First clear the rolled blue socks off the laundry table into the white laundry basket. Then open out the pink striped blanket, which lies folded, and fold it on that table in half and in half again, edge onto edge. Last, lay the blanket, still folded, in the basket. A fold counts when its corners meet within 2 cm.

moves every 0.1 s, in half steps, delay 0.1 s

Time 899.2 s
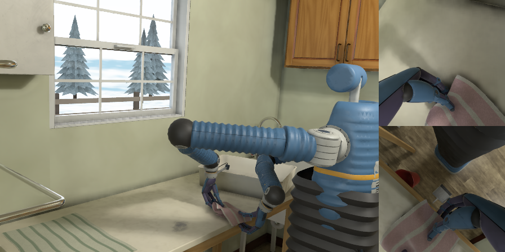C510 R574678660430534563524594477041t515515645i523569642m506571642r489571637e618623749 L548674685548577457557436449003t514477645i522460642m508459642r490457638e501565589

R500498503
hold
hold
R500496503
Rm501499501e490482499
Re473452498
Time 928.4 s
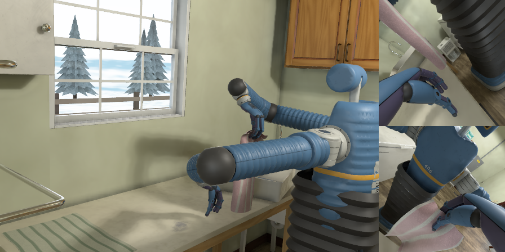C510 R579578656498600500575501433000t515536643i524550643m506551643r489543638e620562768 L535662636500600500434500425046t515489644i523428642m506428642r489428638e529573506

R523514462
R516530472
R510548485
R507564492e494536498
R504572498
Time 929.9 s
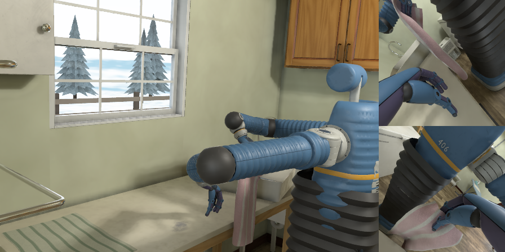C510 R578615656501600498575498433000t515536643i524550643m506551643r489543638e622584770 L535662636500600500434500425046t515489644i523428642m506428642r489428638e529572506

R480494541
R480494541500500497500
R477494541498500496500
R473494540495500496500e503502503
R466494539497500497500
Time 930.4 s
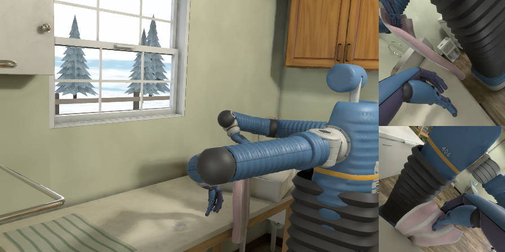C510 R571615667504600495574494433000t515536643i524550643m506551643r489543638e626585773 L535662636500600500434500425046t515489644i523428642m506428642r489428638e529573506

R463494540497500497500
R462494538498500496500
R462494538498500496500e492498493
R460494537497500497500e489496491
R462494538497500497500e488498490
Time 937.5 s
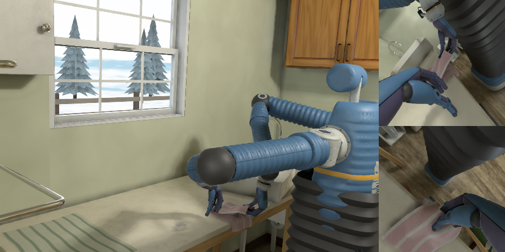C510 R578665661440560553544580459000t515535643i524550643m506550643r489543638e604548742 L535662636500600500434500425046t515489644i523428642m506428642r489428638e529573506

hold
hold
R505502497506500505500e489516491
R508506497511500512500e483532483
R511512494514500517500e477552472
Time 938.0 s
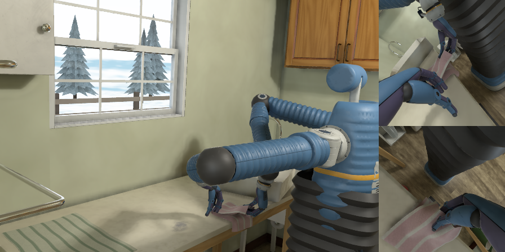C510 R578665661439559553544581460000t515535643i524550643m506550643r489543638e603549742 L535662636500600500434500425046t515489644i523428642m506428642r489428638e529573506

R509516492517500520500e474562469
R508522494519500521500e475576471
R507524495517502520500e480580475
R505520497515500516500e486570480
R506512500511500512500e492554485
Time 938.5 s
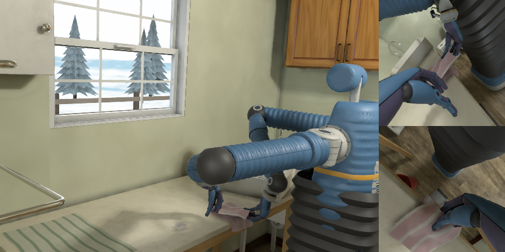C510 R579669660432542560531591471000t515535643i524550643m506550643r489543638e598565736 L535662636500600500434500425046t515489644i523428642m506428642r489428638e529573506

R506504500
hold
R503498500502500501500
hold
hold
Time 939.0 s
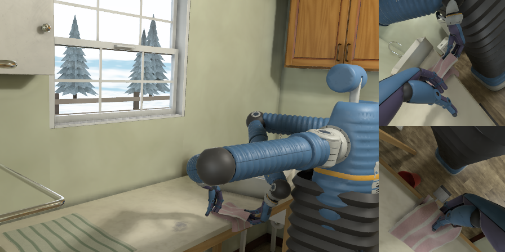C510 R579671660429533563524594477000t515535643i524550643m506550643r489543638e597572735 L535662636500600500434500425046t515489644i523428642m506428642r489428638e529573506

hold
R502494501498500499500
R499484504492500493500e518518537
R493472508488500487500e535534567
R488458516483500480500e552546587
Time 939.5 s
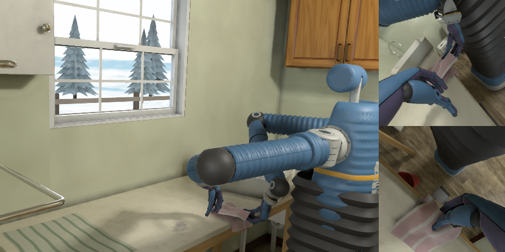C510 R579669660431537562527593474000t515535643i524550643m506550643r489543638e598572738 L535662636500600500434500425046t515489644i523428642m506428642r489428638e529573506

R483450520478500476500e559542591
R482444521475500473500e557520581
R479446521475500473500e549498566
R476446522475500473500e544488556
R472444526474500472500
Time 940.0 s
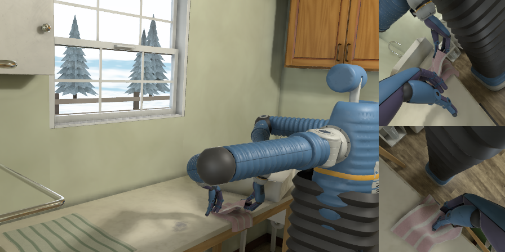C510 R574658665443564551547577456000t515536643i524550643m506550643r489543638e613579760 L535662636500600500434500425046t515489644i523428642m506428642r489428638e529573506

R467444532474498472500
R463446537475498473500
R460448540475500473500
R458450543475500473500
R451454547475500473500
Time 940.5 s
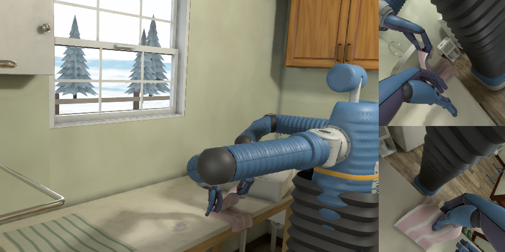C510 R565646673462587533564550442000t515536643i524550643m506550643r489543638e624577772 L535662636500600500434500425046t515489644i523428642m506428642r489428638e529573506

R446460551477500472500
R442468555477500472500
R440476557475500473500e495504496
R436490561477500475500e485502487
R432502563478500476500e476518476
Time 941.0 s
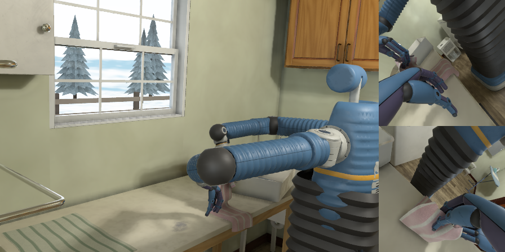C510 R551638686486598511573518434000t515536643i524550643m506550643r489543638e628581775 L535662636500600500434500425046t515489644i523428642m506428642r489428638e529573506

R435520560480500477500t501510499
R440530557484500481500i498493497
R451542547488500487500
R456546541492500491500e472530465
R461550535495500493500e469524463
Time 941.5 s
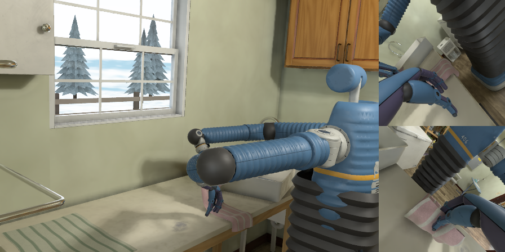C510 R536646699504600494574493433000t515536643i524550643m506551643r489543638e623589770 L535662636500600500434500425046t515489644i523428642m506428642r489428638e529573506

R464548535497500495500
R468546531497500495500
R474544527495500496500
R475540523497500497500
R478538523497500497500
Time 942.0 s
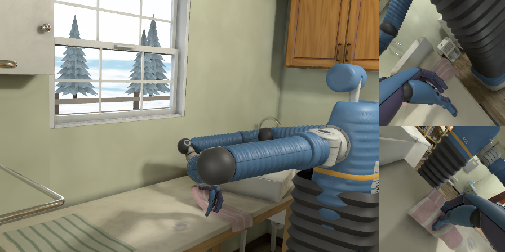C510 R526659707510599489574485434000t515536643i524550643m506551643r489543638e617596762 L535662636500600500434500425046t515489644i523428642m506428642r489428638e529573506

R480532520e469512463
R486528517498500499500
R487524515
R488522514
R493514508
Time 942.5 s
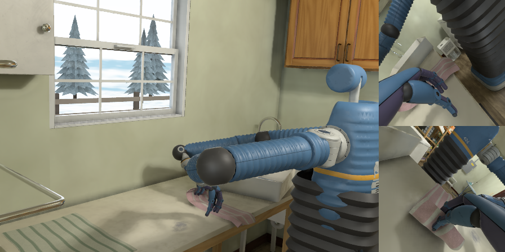C510 R521668712512598487573482434000t515536643i524550643m506551643r489543638e613600755 L535662636500600500434500425046t515489644i523428642m506428642r489428638e529573506

hold
R503496500
hold
hold
hold
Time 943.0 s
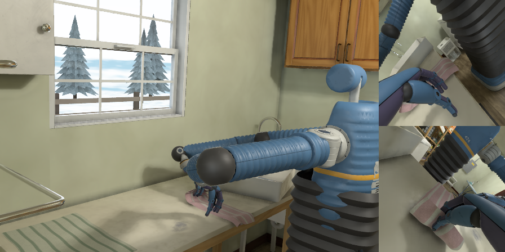C510 R520669713512598487573483434000t515536643i524550643m506551643r489543638e612601753 L535662636500600500434500425046t515489644i523428642m506428642r489428638e529573506

hold
hold
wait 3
Re485484484
Re481462489
Re475438489
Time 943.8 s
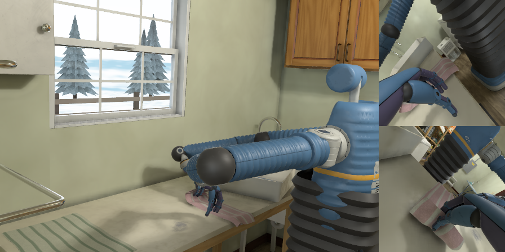C510 R520669713512598487573483434000t515536643i524550643m506551643r489543638e612601753 L535662636500600500434500425046t515489644i523428642m506428642r489428638e529573506

R502494501500500500500e473436482
Re474448478
Re476448476
R504496501500500500500e474450472
Re477452469
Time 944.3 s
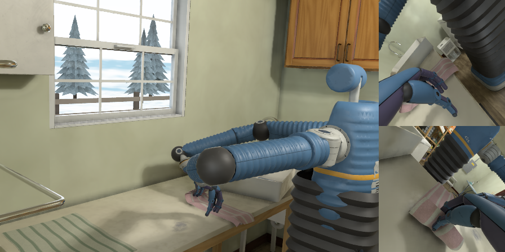C510 R520670712512598487573482434000t515536643i524550643m506551643r489543638e608584752 L535662636500600500434500425046t515489644i523428642m506428642r489428638e529573506

Re475454465
Re475458462
R503496500e474464459
Re484486473
hold
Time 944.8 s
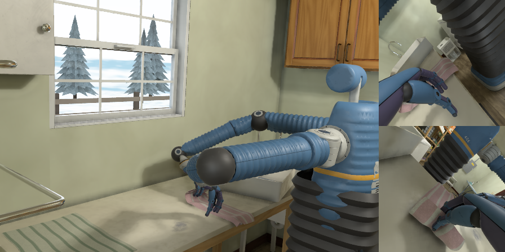C510 R520670712513598487573482434000t515536643i524550643m506551643r489543638e603570746 L535662636500600500434500425046t515489644i523428642m506428642r489428638e529573506

hold
hold
R504496501
hold
hold
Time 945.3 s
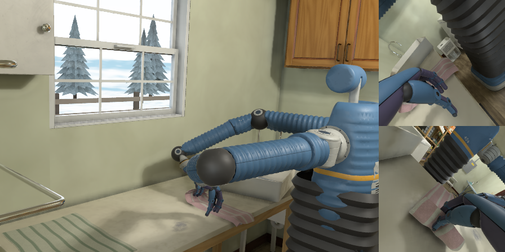C510 R520669713513598487573482434000t515536643i524550643m506551643r489543638e603569746 L535662636500600500434500425046t515489644i523428642m506428642r489428638e529573506

R499500502
R493504508502500501500
R490508512e492536482
R490510515502500501500e495542485
R492506512e495536485
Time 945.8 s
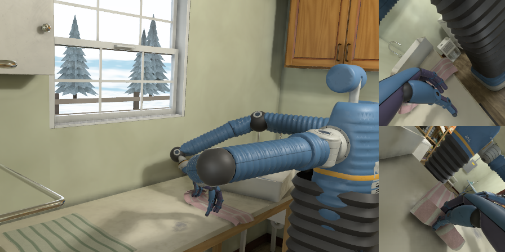C510 R518671714512599488573483434000t515536643i524550643m506551643r489543638e602572745 L535662636500600500434500425046t515489644i523428642m506428642r489428638e529573506

R499502504502500501500
R503498500
hold
hold
hold
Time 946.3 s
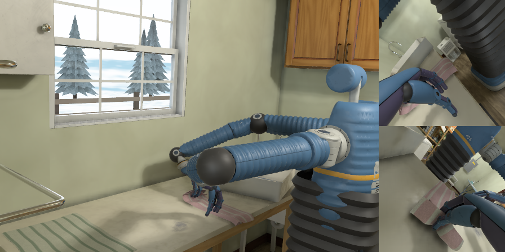C510 R517672715512599489573484434000t515536643i524550643m506551643r489543638e602575744 L535662636500600500434500425046t515489644i523428642m506428642r489428638e529573506

R500498503502500504500t501508499i498494497m500496498r500501500
R499498504505500507500t500497501i500504499m500505499r500511501e495512496
R498498506506500508500t500481501i500517499m500517499r500520501e500512500
R498498506506500508500t500473500i499519499r500524500e502514501
R495498506506500508500i500519500m500515500r500515499
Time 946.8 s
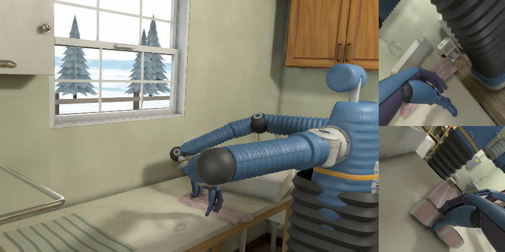C510 R516672717507599492574489434020t515526645i523560642m506561642r489558639e603575746 L535662636500600500434500425046t515489644i523428642m506428642r489428638e529573506

R493496508508500509500m500509500r500511499e497512497
R494496510508500509500m500506500r500508499e498512499
R494496510508500509500i500501500r500506500e500514500
R491498511508500509500t500498500e498514496
R490496512508500509500e498514496
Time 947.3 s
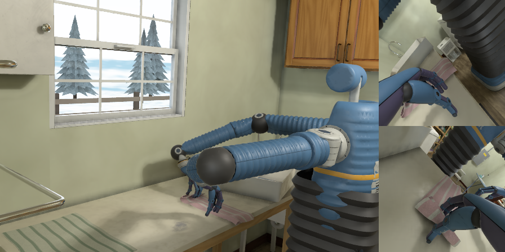C510 R513673719500600499575499433049t515510644i523574642m506574642r489574637e605575749 L535662636500600500434500425046t515489644i523428642m506428642r489428638e529573506

R488496514508500509500e495514493
R488496514508500509500e495516493
R487494515508500509500e494516492
R487492515509500508500e494514489
R486492517508500507500e493516486
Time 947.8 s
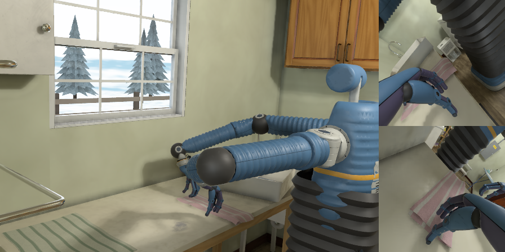C510 R508672723492599506574510434051t515509644i523574642m506574642r489575638e606576750 L535662636500600500434500425046t515489644i523428642m506428642r489428638e529573506

R486490517506500508500e495516490
R491478513506502508500e500512500
R498464511506502508500e505506510
R509458505508500509500e511500520
R517458499508500509500e519500527
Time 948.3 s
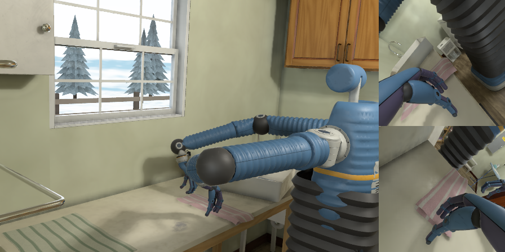C510 R505667727485598512573519434051t515509644i523574642m506574642r489575638e608577753 L535662636500600500434500425046t515489644i523428642m506428642r489428638e529573506

R528462490506500508500
R536468483505500507500
R537476479
R531482482503500503500
R519486490
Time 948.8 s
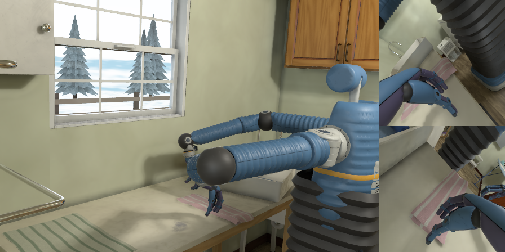C510 R512660724479596517571527435051t515509644i523574642m506574642r489575638e615573763 L535662636500600500434500425046t515489644i523428642m506428642r489428638e529573506

hold
hold
R503498500
hold
R505502507 L511496509t500504500i500496500m500497500r500496500
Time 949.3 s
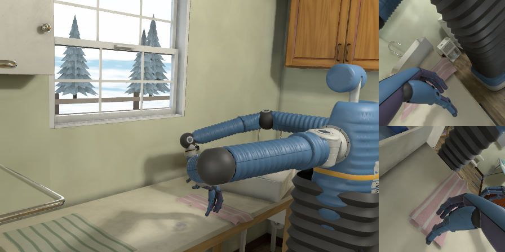C510 R513659723479596518571527435051t515509644i523574642m506574642r489575638e617571764 L535662636500600500434500425046t515489644i523428642m506428642r489428638e529573506

R510512522e498510499 L522496527t500507499i500493500m500493500r500493500
R512522535e505516504 L534496546t500510499i500490500m500490500r500490500
R513526537e505518504 L543496561t500511498i500490500m500489500r500489500
R511528533e500520500 L549498566500502500500t500511498i500489500m500489500r500489500
R506522524 L550498567t500511498i500489500m500489500r500489500
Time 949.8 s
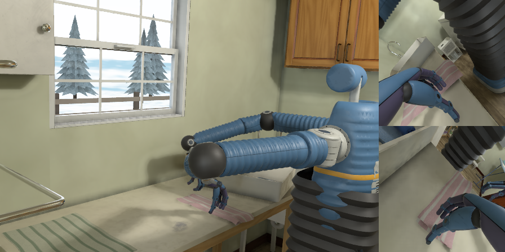C510 R515665730479596517571527435051t515509644i523574642m506574642r489575638e619573767 L542662647500600500434500425069t515500643i523417642m506416642r489416638e523572514

R503520515 L548500563t500510501i500489500m500489500r500489500
R501522508 L547502559t500511500i500489500m500489500r500489499
R500518506 L542504555t501506501i500491500m500491500r500491499
L536508550t500508498e469496569
L533512547
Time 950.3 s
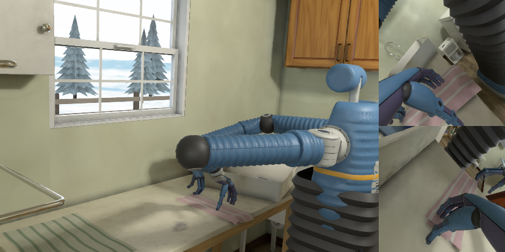C510 R515670733479596517571527435051t515509644i523574642m506574642r489575638e619577767 L553663661500600499433500426098t515514643i523401642m506401642r489401637e512570534

L533514544
L531516540
L527514536
L520510525
L511502512
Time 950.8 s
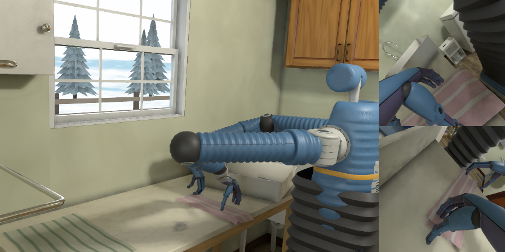C510 R515671733479596518571527435051t515509644i523574642m506574642r489575638e619577767 L560668673500600500433500426105t515519641i523399642m506399642r489398637e506571550

hold
hold
hold
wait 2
L504498501
hold
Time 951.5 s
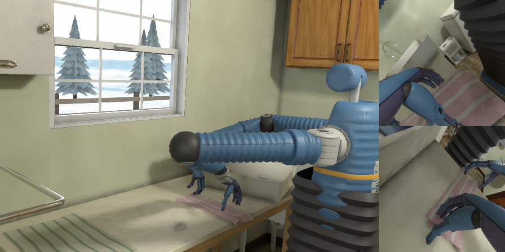C510 R515671733479596518571527435051t515509644i523574642m506574642r489575638e619577767 L561668674500600500433500426105t515519641i523399642m506399642r489398637e506571552

hold
L503496500
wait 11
R503504503498500499500
R503512503500500497500
R502514501500500497500
R502510501
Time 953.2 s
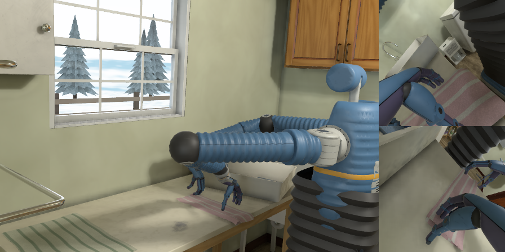C510 R515672734480596517572526435051t515509644i523574642m506574642r489575638e618579766 L561668674500600500433500426105t515519641i523399642m506399642r489398637e506571552

R499504504
R496498507
R493498508
R493498508
R493498508
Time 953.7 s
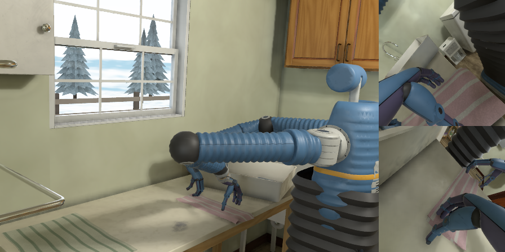C510 R513674735481597517572525435050t515509644i523574642m506574642r489575638e617581765 L561668674500600500433500426105t515519641i523399642m506399642r489398637e506571552

R493498508e488500484
R496498507e486502485 Le499496504
R500494503
R505484497
R509472492i500501501
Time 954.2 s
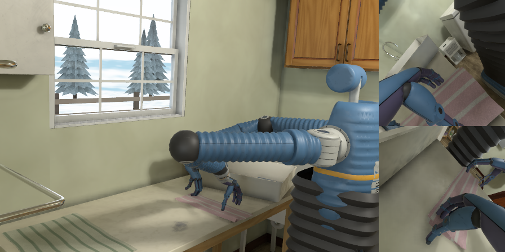C510 R512674736481597517572525435050t515509644i523574642m506574642r489575638e616580763 L561669674500600500433500426105t515519641i523399642m506399642r489398637e506570553

R520470483
R527478475
R520486480i500499500
Ri500499499
hold
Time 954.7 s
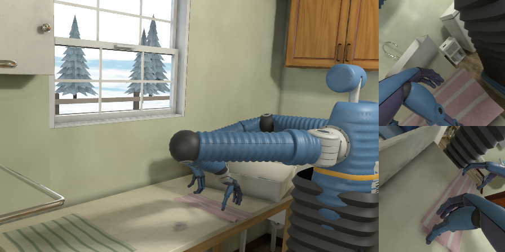C510 R515669732480597517572526435051t515509644i523574643m506574642r489575638e619577767 L561668674500600500433500426105t515519641i523399642m506399642r489398637e506570553

hold
hold
hold
hold
R503496500
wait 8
L521500497496500505500
